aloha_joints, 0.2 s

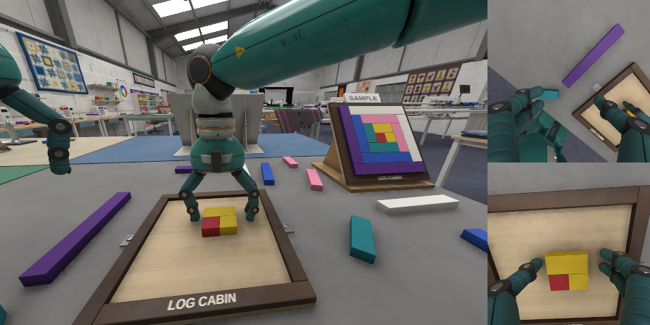R joints 99 16 -88 72 -85 76 -28, 456 84 25, 0 0 -100, 22 -98 0, 86, tips 0 -49 145, 12 54 146, -12 54 146. L joints 86 94 -70 131 -78 84 22, 332 299 145, 1 1 -100, 82 -57 0, 75, tips 0 47 145, 12 -45 146, -12 -45 146. Torso joints 481. Base. Camera 201 11 217, 94 11 -33, 11 -99 0
[1.500, 1.638, -1.226, 2.292, -1.367, 1.460, 0.385, 0.60, 0.000, 0.047, 0.145, 0.012, -0.045, 0.146, -0.012, -0.045, 0.146, 1.734, 0.287, -1.530, 1.256, -1.491, 1.328, -0.483, 0.68, 0.000, -0.049, 0.145, 0.012, 0.054, 0.146, -0.012, 0.054, 0.146, 0.481, 0.000, 0.000, 0.000]

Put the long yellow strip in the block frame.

[1.500, 1.638, -1.225, 2.292, -1.367, 1.460, 0.385, 0.60, 0.000, 0.047, 0.145, 0.012, -0.046, 0.146, -0.012, -0.046, 0.146, 1.734, 0.289, -1.529, 1.257, -1.491, 1.326, -0.484, 0.67, 0.000, -0.049, 0.145, 0.012, 0.051, 0.146, -0.012, 0.050, 0.146, 0.481, 0.000, 0.000, 0.000]
